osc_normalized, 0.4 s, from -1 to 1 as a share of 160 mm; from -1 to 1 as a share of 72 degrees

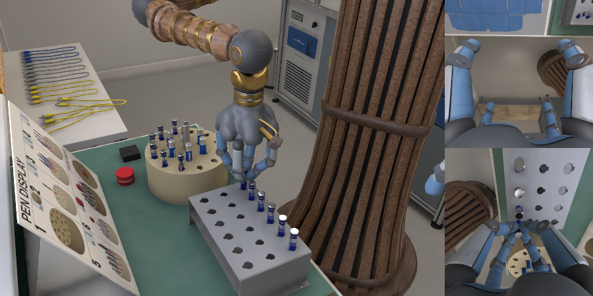R 588 -165 943, 0 0 -100, 19 -98 0, 9, tips 0 -15 178, 13 -1 178, 0 13 178, -15 0 178. L 701 294 1149, 0 0 -100, 20 -98 0, 195, tips 0 110 179, 110 0 179, 0 -110 179, -110 0 179. Camera 1229 142 1482, -72 -41 -56, -50 87 1

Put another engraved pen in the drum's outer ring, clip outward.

[0.001, -0.012, 0.527, 0.002, -0.002, 0.027, 1.00, 0.000, 0.000, 0.000, 0.008, 0.004, 0.001, 0.000, 0.000, 0.000, 0.000, 0.000, 0.000, 0.000, 0.000, 0.000, 0.000, 0.000, 0.000, -1.00, 0.000, 0.000, 0.000, 0.000, 0.000, 0.000, 0.000, 0.000, 0.000, 0.000, 0.000, 0.000]
